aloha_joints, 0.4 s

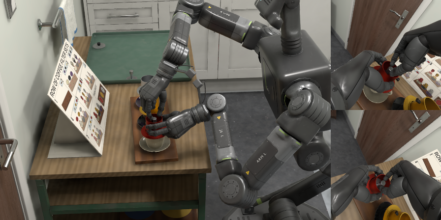R joints 121 27 -102 108 76 -58 55, 505 3 156, 0 -1 -100, 84 55 0, 8, tips 15 31 125, 15 63 125, 7 43 73, -10 41 65, -22 40 58. L joints 49 14 -65 125 -26 -103 136, 507 5 120, 76 -51 -41, -56 -83 -1, 51, tips 15 -14 124, 24 -80 125, 6 -80 125, -10 -43 56, -22 -42 51. Torso joints 176. Base. Camera 564 1388 1099, -6 -83 -56, -100 8 -2
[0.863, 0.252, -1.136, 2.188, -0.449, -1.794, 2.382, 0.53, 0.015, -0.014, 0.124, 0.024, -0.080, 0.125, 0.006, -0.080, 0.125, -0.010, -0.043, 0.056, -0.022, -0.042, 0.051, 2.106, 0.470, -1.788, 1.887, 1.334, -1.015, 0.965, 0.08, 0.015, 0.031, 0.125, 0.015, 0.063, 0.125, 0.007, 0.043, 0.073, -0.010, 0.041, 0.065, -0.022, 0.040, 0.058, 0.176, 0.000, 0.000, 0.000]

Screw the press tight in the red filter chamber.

[0.859, 0.253, -1.139, 2.181, -0.450, -1.787, 2.388, 0.38, 0.015, -0.044, 0.117, 0.023, -0.065, 0.123, 0.006, -0.066, 0.122, -0.010, -0.043, 0.056, -0.022, -0.042, 0.051, 1.939, 0.522, -1.642, 1.669, 1.853, -0.944, -0.180, 0.08, 0.016, 0.030, 0.125, 0.015, 0.063, 0.125, 0.007, 0.044, 0.073, -0.010, 0.040, 0.066, -0.021, 0.039, 0.059, 0.178, 0.000, 0.000, 0.000]
